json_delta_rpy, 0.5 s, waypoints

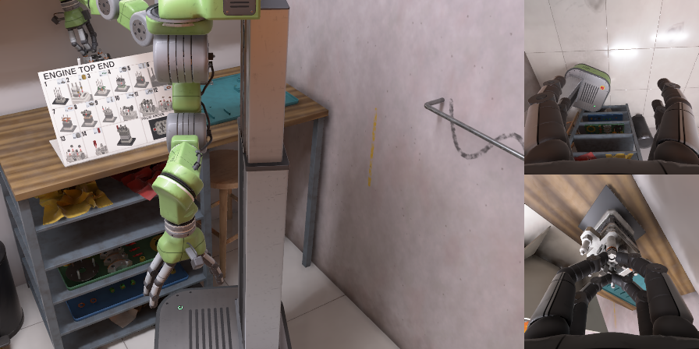R 427 -635 1033, -25 7 -97, -28 -96 0, 6, tips 18 -10 146, 18 12 146, -18 4 145, -18 -5 145. L 96 468 925, 0 0 -100, 93 37 0, 126, tips 18 74 147, 18 -74 147, -18 -74 147, -18 74 147. Base. Camera 53 1374 1782, -11 -83 -54, -99 11 2

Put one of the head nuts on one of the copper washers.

{"right": {"position": {"x": -0.1, "y": -0.8, "z": -0.4}, "rotation": {"roll": -0.1, "pitch": -0.1, "yaw": 0.1}, "grip": 0.16, "thumb": {"thumb_x": 0.0, "thumb_y": -8.8, "thumb_z": -0.2}, "index": {"index_x": 0.0, "index_y": 6.9, "index_z": 0.4}, "middle": {"middle_x": 0.0, "middle_y": 10.2, "middle_z": 0.9}, "ring": {"ring_x": 0.0, "ring_y": -9.6, "ring_z": 0.7}}, "left": {"position": {"x": 0.0, "y": 0.0, "z": -0.1}}}
